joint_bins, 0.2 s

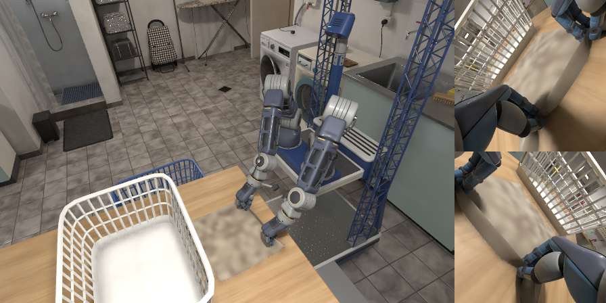R joints -38 33 9 104 -68 28 95, 645 223 893, 1 1 -100, 99 13 1, 0, tips 12 28 105, 18 40 105, 3 40 105, -11 39 103. L joints 60 29 24 113 52 19 -94, 633 395 892, 1 0 -100, -100 9 -1, 0, tips 13 -23 104, 18 -36 103, 3 -36 105, -11 -38 102. Torso joints 460. Camera 980 925 1825, -28 -73 -63, -91 41 -6

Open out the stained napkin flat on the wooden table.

128 128 128 128 128 128 128 0 128 128 128 128 128 128 128 128 128 128 128 128 128 128 128 128 128 128 128 0 128 128 128 128 128 128 128 128 128 128 128 128 128
